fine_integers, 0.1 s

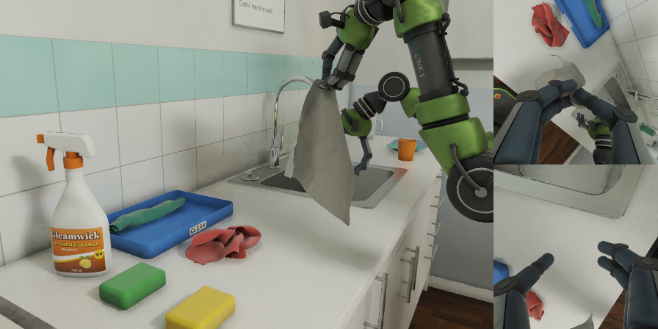R 624 -110 131, 18 1 -98, -92 -34 -17, 60, tips 0 -39 146, 12 38 147, -12 38 147. L 592 120 356, 49 -9 -87, 65 -62 43, 0, tips 0 6 141, 12 -7 144, -12 -6 143. Base. Camera 281 896 381, 53 -81 -24, -84 -55 1
62383,-10959,13118,-24789,17315,-2124,5964,0,-3897,14558,1151,3782,14677,-1151,3771,14695,59214,11979,35567,25185,11777,6073,0,0,583,14094,1151,-656,14404,-1151,-614,14346,0,0,0

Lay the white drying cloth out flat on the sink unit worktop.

61657,-10233,13148,-24384,16403,-1372,5986,0,-3905,14560,1151,3777,14681,-1152,3809,14699,59220,11955,35574,25188,11776,6082,0,0,-779,13379,1152,604,13801,-1151,442,13850,-3,-11,-3
